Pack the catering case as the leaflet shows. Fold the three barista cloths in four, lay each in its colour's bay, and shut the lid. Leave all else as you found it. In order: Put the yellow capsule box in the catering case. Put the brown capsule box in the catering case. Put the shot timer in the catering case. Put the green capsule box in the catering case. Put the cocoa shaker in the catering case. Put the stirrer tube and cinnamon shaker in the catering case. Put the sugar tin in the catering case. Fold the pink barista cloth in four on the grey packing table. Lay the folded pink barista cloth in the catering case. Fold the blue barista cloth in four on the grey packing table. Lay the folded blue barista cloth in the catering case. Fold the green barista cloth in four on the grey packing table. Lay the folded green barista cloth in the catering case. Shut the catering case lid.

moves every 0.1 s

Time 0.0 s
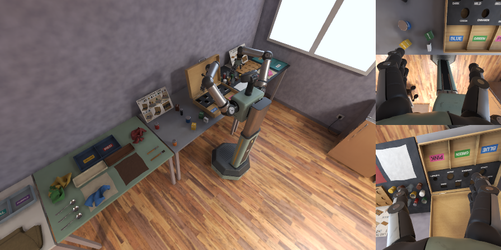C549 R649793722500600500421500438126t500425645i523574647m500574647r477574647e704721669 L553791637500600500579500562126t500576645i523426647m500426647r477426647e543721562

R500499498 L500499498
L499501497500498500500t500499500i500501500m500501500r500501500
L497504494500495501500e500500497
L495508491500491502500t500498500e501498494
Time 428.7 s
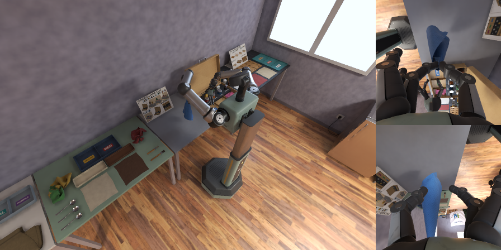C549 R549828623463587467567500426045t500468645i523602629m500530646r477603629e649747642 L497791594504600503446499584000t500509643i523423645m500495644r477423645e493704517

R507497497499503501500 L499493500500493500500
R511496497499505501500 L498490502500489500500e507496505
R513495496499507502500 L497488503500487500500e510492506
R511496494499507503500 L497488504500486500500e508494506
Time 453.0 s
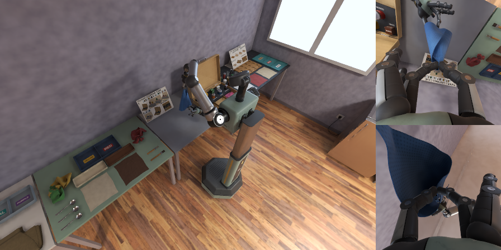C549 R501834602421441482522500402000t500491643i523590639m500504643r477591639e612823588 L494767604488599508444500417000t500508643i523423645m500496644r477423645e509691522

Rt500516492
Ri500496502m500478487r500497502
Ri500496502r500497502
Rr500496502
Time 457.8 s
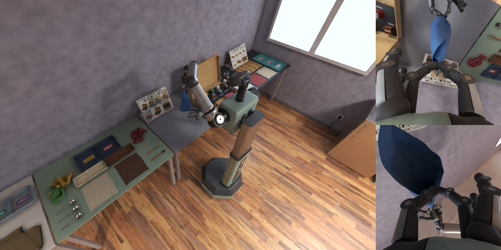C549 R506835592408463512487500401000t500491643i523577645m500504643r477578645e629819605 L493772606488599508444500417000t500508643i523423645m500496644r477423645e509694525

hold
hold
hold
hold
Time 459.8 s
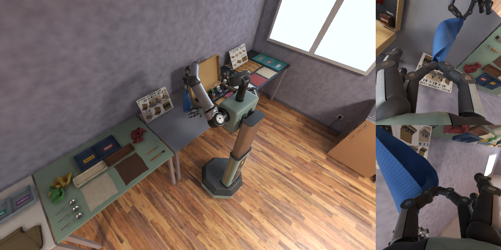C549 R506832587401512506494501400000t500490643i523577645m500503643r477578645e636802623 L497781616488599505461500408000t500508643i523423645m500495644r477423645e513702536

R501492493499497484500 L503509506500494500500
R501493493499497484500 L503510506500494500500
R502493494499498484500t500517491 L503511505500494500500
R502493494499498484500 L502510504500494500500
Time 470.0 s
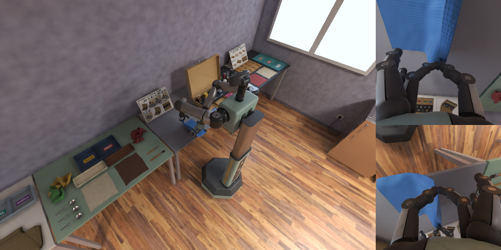C549 R524868539469594490429470437000t500492643i523577645m500504644r477578645e574760604 L484872588496600504428499431000t500508643i523423645m500495644r477423645e484755525

R502500499 L501500499e501502501
hold
hold
hold
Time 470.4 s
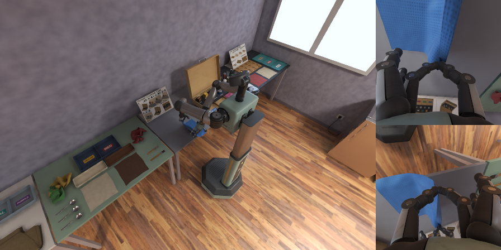C549 R524868539469594490429469437000t500492643i523577645m500504644r477578645e574760604 L484872588496600504428500431000t500508643i523423645m500495644r477423645e484755525

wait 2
R504500501 L503500502
R507501504500500501500 L505501504
R510504507 L507503505501500501500
R512506510501500501500 L509505506
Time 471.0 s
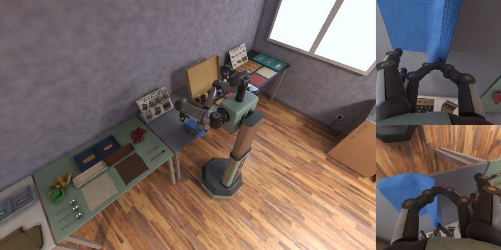C549 R526869541468594490429469437000t500492643i523577645m500504644r477578645e575760606 L486873589495600504428500431000t500508643i523423645m500495644r477423645e485756526

R513507511 L510506507501501501500
R513506510 L510506507
R514507511501501501500 L510506506501500501500
R514507512e508501509 L510506507
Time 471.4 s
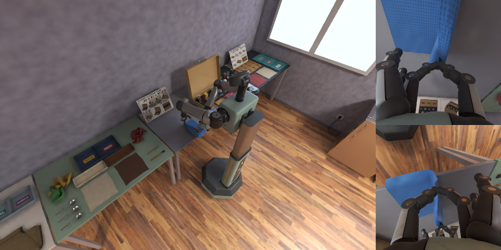C549 R531872546467594491429469437000t500492643i523577645m500504644r477578645e579762610 L490876592494600505427500431000t500508643i523423645m500495644r477423645e487758529

R513507511 L509507507501500501500
R514509511501500500500 L509507507
R514510511 L510507508501500501500
R514510511 L511507509502500502500
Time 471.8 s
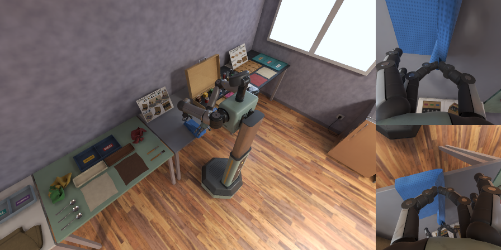C549 R536877551467594493429470437000t500492643i523577645m500504644r477578645e582764614 L493879596493600506428500431000t500508643i523423645m500495644r477423645e490762532

R514510510e516511513 L512507509
R515511509e522518515 L512507508502500501500
R515512510e525521515 L511508508
R514514510e525520513 L511509508501500502500e510516506
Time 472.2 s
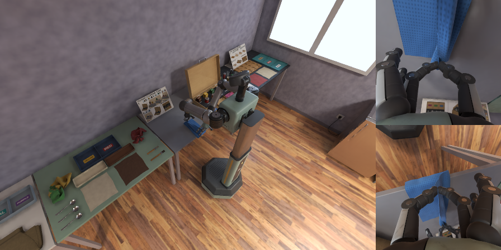C549 R542882556467594492429470437000t500492643i523577645m500504644r477578645e591770620 L498883600492599509428500431000t500508643i523423645m500495644r477423645e494765536

R514513510e521516511 L511509507501500502500
R514512510e522514510 L510509507502500501500
R512511510500500501500e524514510 L509507507
R511511510e521512508 L509507508501500501500
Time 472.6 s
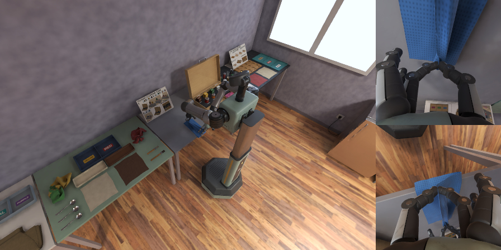C549 R547887561466594492429469437000t500492643i523577645m500504644r477578645e601777624 L502887604490599510428500431000t500508643i523423645m500495644r477423645e498770538

R511512510e521513507 L510507508
R512512510e523514506 L509507508
R510510507e518510504 L507505507501501501500
R509508505e512506503 L506504505
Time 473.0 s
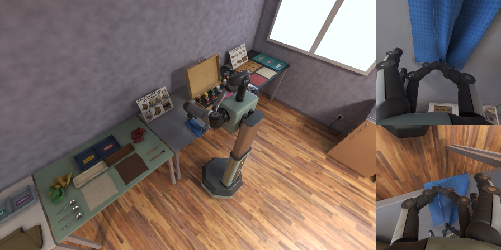C549 R552893565466594492429469437000t500492643i523577645m500504644r477578645e609782627 L506891608489599511427500431000t500508643i523423645m500495644r477423645e503773541

R507505503e509505502 L504503503
R505503502e509505502 L502502501
R502501500e506503501
hold
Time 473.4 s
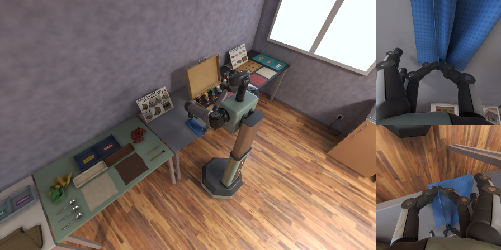C549 R554895567466594492429469437000t500492643i523577645m500504644r477578645e613784628 L507892609489599511427500431000t500508643i523423645m500495644r477423645e504774542

hold
R501499498
hold
Rt500516492i500501500m500476485r500501500 L500499499t500485492i500499500m500524486r500499499
Rt500510496i500509496m500484492r500509496 Lt500491496i500491496m500515492r500491495
Rt500500501i500518490m500499499r500514492 Lt500501500i500486492m500501499r500483491
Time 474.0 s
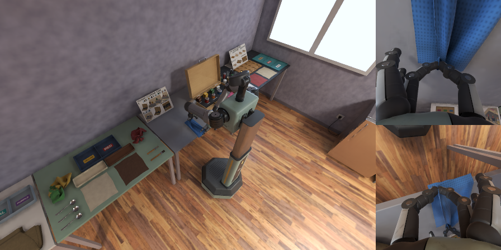C549 R554895567466594492429469437000t500492643i523582643m500504645r477582643e613784628 L507892609489599511427500431000t500508643i523418644m500495644r477419643e504774542

Rt500491502m500511502r500521487 Lt500510502i500483489m500489502r500482489
Rt500489502i500513491m500513502r500518487 Lt500513502i500485490m500486502r500487491
Rt500489501i500511491m500512501 Lt500514502i500487490m500486502r500493495
Rt500494500m500506500 Lt500507501i500492494m500493501r500494495
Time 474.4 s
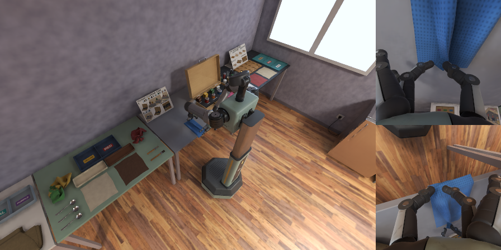C549 R554895567466594492429469437017t500482645i523599632m500517647r477599632e613784628 L507892609489599511427500431020t500519645i523401632m500482646r477405636e504774542

Rt500498500m500501500r500504496 Lt500502500i500495496m500498500
Rt500499500m500501500r500504496 L501498498t500502500m500499500
Rt500495500m500504500 Lt500505500m500495500
Lt500506500r500496496
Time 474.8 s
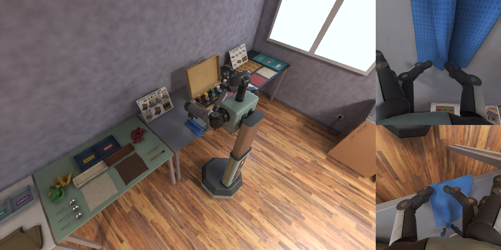C549 R554894567466594492429469437022t500480645i523602629m500519646r477598633e613784628 L507892609489599511427500431027t500523645i523397629m500479647r477403634e504774542

Rt500496500
R501499499r500504496
hold
Rt500498500m500502500 Lt500502500m500498500
R500499499t500495500m500506500 Lt500505500m500494500
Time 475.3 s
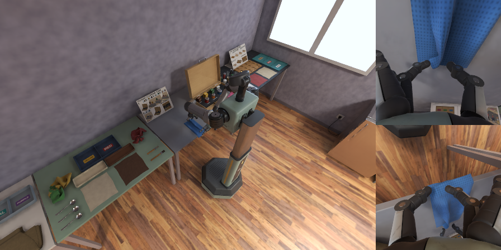C549 R554894567466594492429469437028t500476645i523602629m500522646r477598633e613784628 L507892609489599511427500431034t500527645i523397629m500475647r477403634e504774542

Rt500495500r500504496 Lt500507500m500493500r500496497
hold
hold
Lr500496496
R501498499t500498500m500502500r500506494 L500498499t500502500m500498500r500496497
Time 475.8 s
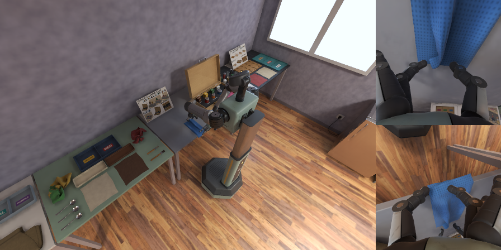C549 R554894567466594492429469437038t500472645i523602629m500527646r477598633e613784628 L507892609489599511427500431047t500533645i523397629m500469647r477400632e504774542

R500497500t500496500m500503500 L500497499t500504500m500496500
R501494500m500503500r500504496 L500493499
R503487499r500504496 L500484499
R505481499 L501475499
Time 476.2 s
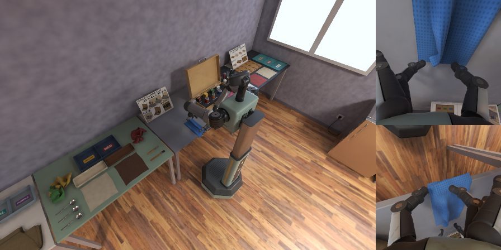C549 R554891567466594492429469437044t500469645i523602629m500530647r477598633e614783629 L507888609489599511427499432053t500536645i523397629m500466647r477398629e503772542

R506477499r500504496 L501470499
R507476499 L501470497
R506479499501498500500e499485505 L501473497500501500500
R505485500502496499500t500499500m500502500 L500478497500504500500t500501500m500499500
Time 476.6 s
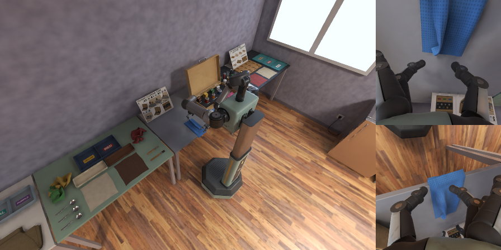C549 R557882567466594492430469436045t500468645i523602629m500530647r477598633e615777632 L507876608489599512427500432054t500536645i523397629m500465647r477397629e498764540

R505490500503492499500r500504496 L500482496501509500500
R505492501505489499500t500498500 L499485494501513500500
R505493502506488499500 L499487491502514500500t500501500m500499500e489485492
R505493502505488499500t500498500m500502500 L499488488502514501500t500501500
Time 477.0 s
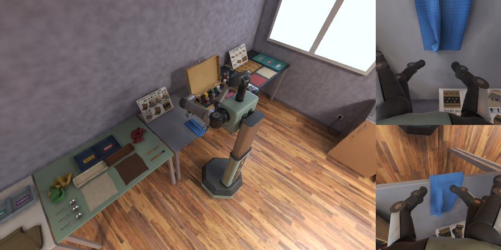C549 R559878568468595494440474424047t500467645i523602629m500532647r477598633e613773632 L507869606491598515416501445055t500537645i523397629m500464647r477397629e493757536

R506493502505487499500t500498500r500504496 L499488485502514501500
R507494503506487499500t500498500m500502500 L498489482501514500500
R507494503506488499500t500498500 L496490479501514500500
R507495503505488499500t500498500m500502500 L495491478502514500500t500501500m500499500
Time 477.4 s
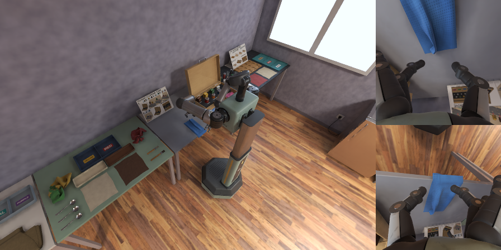C549 R562875570470595495455482412051t500465645i523602629m500533646r477598633e612768633 L506865599493598519406501465056t500538645i523397629m500464647r477397629e486752528

R508495503505488498500t500498500r500504496 L495493476502514500500
R508495504505488498500t500498500m500502500 L496494474502514501500
R507496504505488499500t500498500m500502500e502497502 L496495471501514501500t500501500
R507497504506488499500t500498500m500502500e505502502 L495495469501514500500m500499500e483501468
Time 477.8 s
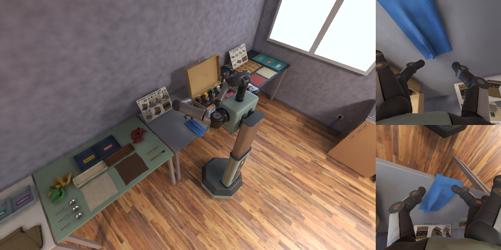C549 R565874572473596497472489405054t500464645i523602629m500535646r477597634e611765634 L504862588497597523401500486057t500538645i523397629m500464647r477397629e479748517

R508498505506488499500t500498500m500502500 L496496467501514500500t500501500e483503464
R508498505505488499500t500498500m500502500r500504496 L497496467502513500500t500501500e486498467
R508499505504489499500t500498500 L497497470502511500500e489498470
R507498505504491500500t500498500 L496498475501509500500t500501500m500499500e491502473
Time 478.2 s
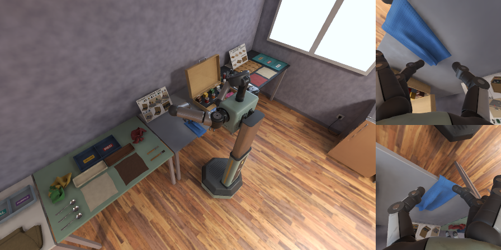C549 R568873574474597500490497401058t500462645i523602629m500537646r477597634e613764634 L502861574501597526400500505058t500539645i523397629m500463647r477397629e473747501

R506499503503494500500m500501500e505501502 L498499482500507500500
R505499502502497500500r500504497e507505502 L500499489500505500500
L500500494
R501500500500499500500
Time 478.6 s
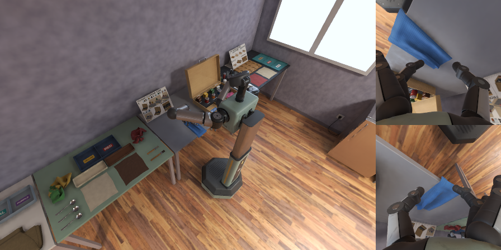C549 R570873575474597501496500400059t500461645i523602629m500538646r477598633e615765635 L501861569503597526401500513059t500539645i523397629m500462647r477397629e471748495

Rr500504496
R501499499r500504497 L501499500
hold
hold
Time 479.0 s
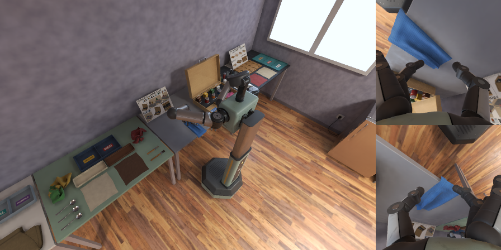C549 R570873575474597501497500400059t500461645i523602629m500538646r477601631e615765635 L501861569504597526401500513059t500539645i523397629m500462647r477397629e471748495

R501499500
hold
hold
R502499500502498502500 L504499495503503502500
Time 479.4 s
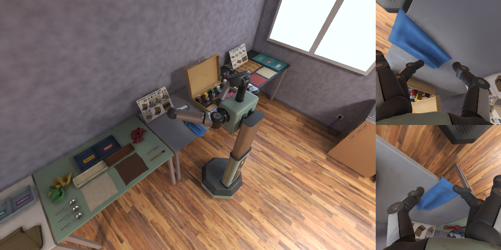C549 R570873576474597501497500400059t500461645i523602629m500538646r477603629e615765635 L501861569503596526401500513059t500539645i523397629m500462647r477397629e471748495

R503500500504494504500t500499500m500501500e510507502 L507500491505506504500t500501500m500499500e497507486
R504501499506490506500e519515503 L510502486507509505500e496511478
R504502498508488508500e530522503 L513504483509511506500e496516471
R504504498509487509500e541526502 L515505482511512507500e497521465
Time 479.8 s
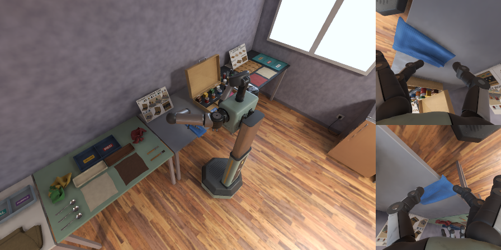C549 R570874575464593506512510401061t500460645i523602629m500538646r477603629e622771636 L506862563500593537404489527060t500540645i523397629m500462646r477397629e469752486

R504505499509487510500e548525501 L514506482511513508500e499523463
R504505500509487509500e544519501 L513507483510512508500e501521464
R504504500509487509500t500499500m500501500e536512499 L512505484510512507500t500501500m500499500e503519463
R503504500508487509500e531512497 L511506485510512506500e505519461
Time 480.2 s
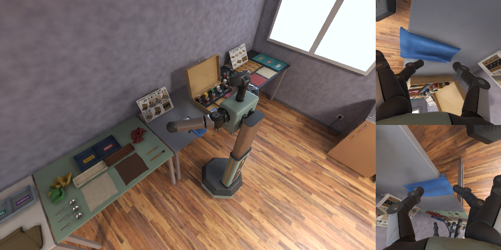C549 R572876575451587509529525408061t500460645i523602629m500538646r477603629e640779636 L511865556498586551413474541061t500540645i523397629m500462646r477397629e470761470

R503504500508487509500e528516494 L511508484510512506500e508521462
R503505499509487510500t500499500m500501500e527520491 L511508485510512507500t500501500m500499500e510520464
R503506500509487511500e527522487 L511508486511513507500e511518467
R504507500509487511500e529521486 L510509486511513507500e510515474
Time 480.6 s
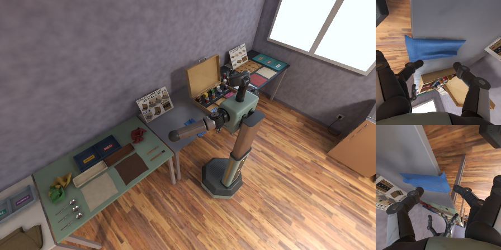C549 R573879575439579508541541419062t500459645i523602629m500539646r477603629e651787632 L516869550500578563425459552062t500541645i523397629m500461646r477397629e474770454

R503506500509486510500e530519486 L509510486511513508500e510513479
R502507500510486510500t500499500m500501500e528515486 L509511487511513508500t500501500m500499500e509512484
R502508499509486510500e525513486 L508511487511513507500e508512487
R502507499509488510500e522511487 L508511488511512507500e507512491
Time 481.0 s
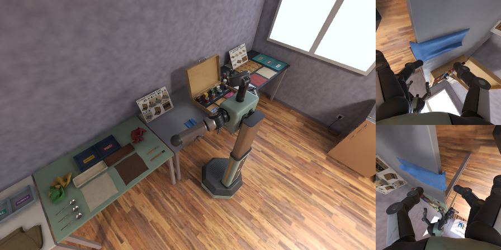C549 R573882575427568504550558435063t500459645i523602629m500540646r477603629e664794627 L519873545505568574441442557063t500541645i523397629m500460646r477397629e478775447

R502507499510489509500e517511487 L509512489511510508500
R501508498510493509500t500499500m500501500e512516484 L510512491511506509500t500501500m500499500
R500510497511499509500e508525478 L511514491510501510500e513529499
R500510496511502508500t500498500m500501500e502529476 L512516491510498510500t500502500m500499500e516535500
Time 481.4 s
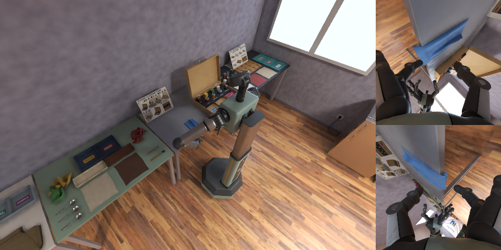C549 R573885574418557509546573449065t500458645i523602629m500540646r477603629e670802619 L523879542501556583454427550064t500542645i523397629m500460646r477397629e482783446

R500510495512503508500t500499500 L513517491510497511500t500501500
R499511494512503509500t500498500m500501500 L514517493510497511500t500502500m500499500
R499513494512503509500t500499500 L514518494509496510500t500501500
R498514494511503508500m500502500 L514519496509496510500t500501500m500498500
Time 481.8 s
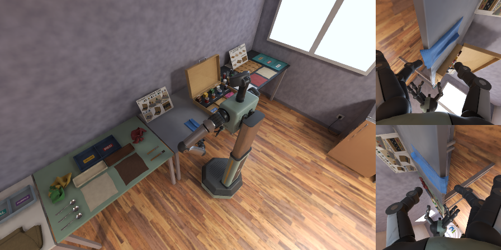C549 R572891573412544521534586462066t500457645i523602629m500541646r477603629e667814608 L528887539490543590465414538066t500543645i523397629m500459646r477397629e491800449

R497514493511503508500m500501500e496526465 L514520498510497511500m500499500
R497515491512503508500t500499500m500501500e500526459 L515522499510497511500t500501500m500499500
R498516491512503508500e499525456 L516522500510497510500m500499500e543537503
R498515492510503507500e497521458 L514520500509497509500e544532498
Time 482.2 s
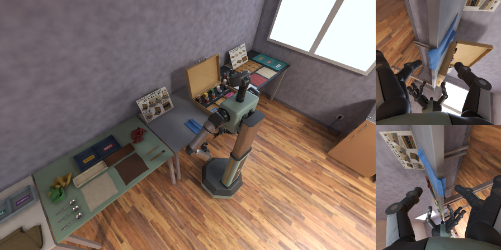C549 R570897570409528531521595476068t500457645i523602629m500542646r477603629e666825592 L534896539481527594478405523068t500543645i523397629m500458646r477397629e507817452

R498512493509503506500e497516462 L511517499507497508500e540524497
R497509495507502505500t500499500m500501500e497512469 L508513501505498506500t500501500e533518499
R498507497504501503500e498508478 L506510501503499504500e524512499
R500504499502501501500 L503505500502499503500
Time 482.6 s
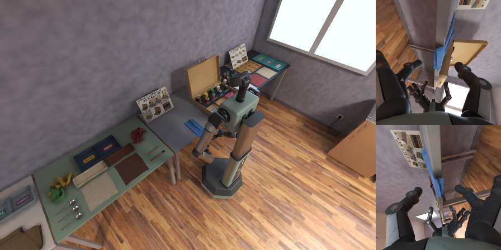C549 R569901568408519535514598484069t500456645i523602629m500542646r477603629e665831578 L537901539477518595486402516069t500544645i523397629m500458646r477397629e521825452

R500501499
R500500499500500500500 L501500500
hold
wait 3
R500500501
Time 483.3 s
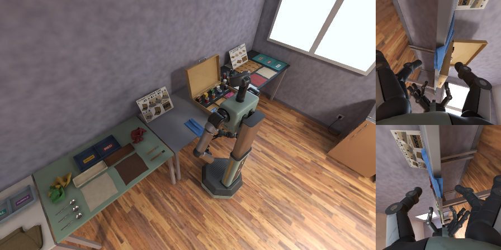C549 R569901568408519535514598485069t500456645i523602629m500542646r477603629e665831577 L537901539476518595487402515069t500544645i523397629m500458646r477397629e523826452

hold
hold
hold
R496500499 L500499503
